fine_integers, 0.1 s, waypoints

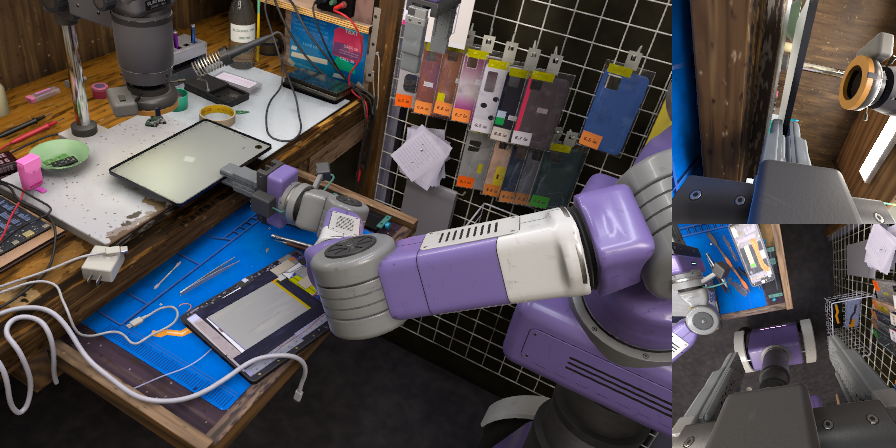R 439 -129 333, 0 0 -100, 0 -100 0, 94. L 670 63 109, 100 0 -2, 2 0 100, 5. Camera 87 770 698, 37 -71 -60, -85 -52 9
43864,-12901,33274,-31414,2,2,9400,67031,6327,10893,12255,12213,11950,527

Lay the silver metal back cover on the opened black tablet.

43850,-12889,33285,-31416,2,-2,9400,64606,8347,10893,12326,12239,12011,15
